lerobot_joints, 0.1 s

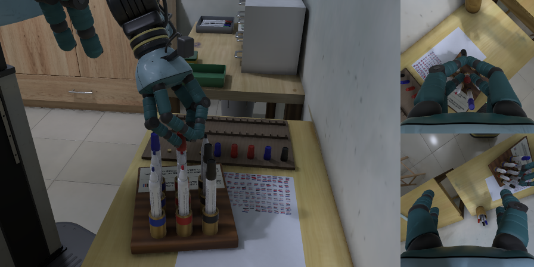R joints 92 37 -66 78 86 -115 -49, 536 -221 1137, 0 0 -100, 0 100 0, 112, tips 19 -66 131, 19 66 131, -19 66 131, -19 -66 131. L joints 37 14 -48 105 18 -89 127, 539 17 949, 56 -17 -81, -28 -96 0, 0, tips 19 4 131, 19 -6 131, -19 -11 130, -19 12 130. Torso joints 723. Base. Camera 822 -383 1241, -47 72 -51, 84 55 0
{"right_j1.pos": 92.2, "right_j2.pos": 36.6, "right_j3.pos": -65.8, "right_j4.pos": 77.8, "right_j5.pos": 86.0, "right_j6.pos": -115.2, "right_j7.pos": -49.4, "right_grip.pos": 100, "right_thumb_x.pos": 18.6, "right_thumb_y.pos": -65.9, "right_thumb_z.pos": 131.2, "right_index_x.pos": 18.6, "right_index_y.pos": 65.7, "right_index_z.pos": 131.2, "right_middle_x.pos": -18.6, "right_middle_y.pos": 65.7, "right_middle_z.pos": 131.2, "right_ring_x.pos": -18.6, "right_ring_y.pos": -65.7, "right_ring_z.pos": 131.2, "left_j1.pos": 37.5, "left_j2.pos": 14.3, "left_j3.pos": -47.9, "left_j4.pos": 105.5, "left_j5.pos": 17.7, "left_j6.pos": -89.0, "left_j7.pos": 127.0, "left_grip.pos": 0, "left_thumb_x.pos": 18.6, "left_thumb_y.pos": 4.1, "left_thumb_z.pos": 130.6, "left_index_x.pos": 18.6, "left_index_y.pos": -6.4, "left_index_z.pos": 131.3, "left_middle_x.pos": -18.6, "left_middle_y.pos": -11.5, "left_middle_z.pos": 130.3, "left_ring_x.pos": -18.6, "left_ring_y.pos": 12.1, "left_ring_z.pos": 130.2, "t1.pos": 723.1, "forward.pos": 0.0, "left.pos": 0.0, "turn_left.pos": 0.0}

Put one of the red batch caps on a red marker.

{"right_j1.pos": 92.2, "right_j2.pos": 36.6, "right_j3.pos": -65.8, "right_j4.pos": 77.8, "right_j5.pos": 86.0, "right_j6.pos": -115.2, "right_j7.pos": -49.4, "right_grip.pos": 100, "right_thumb_x.pos": 18.6, "right_thumb_y.pos": -65.8, "right_thumb_z.pos": 131.2, "right_index_x.pos": 18.6, "right_index_y.pos": 65.7, "right_index_z.pos": 131.2, "right_middle_x.pos": -18.6, "right_middle_y.pos": 65.7, "right_middle_z.pos": 131.2, "right_ring_x.pos": -18.6, "right_ring_y.pos": -65.7, "right_ring_z.pos": 131.2, "left_j1.pos": 36.8, "left_j2.pos": 14.4, "left_j3.pos": -48.3, "left_j4.pos": 104.7, "left_j5.pos": 17.0, "left_j6.pos": -87.5, "left_j7.pos": 127.0, "left_grip.pos": 0, "left_thumb_x.pos": 18.6, "left_thumb_y.pos": -8.4, "left_thumb_z.pos": 124.0, "left_index_x.pos": 18.6, "left_index_y.pos": 13.5, "left_index_z.pos": 120.4, "left_middle_x.pos": -18.6, "left_middle_y.pos": 5.0, "left_middle_z.pos": 122.3, "left_ring_x.pos": -18.6, "left_ring_y.pos": -5.1, "left_ring_z.pos": 122.3, "t1.pos": 723.1, "forward.pos": -0.1, "left.pos": 0.0, "turn_left.pos": 0.0}
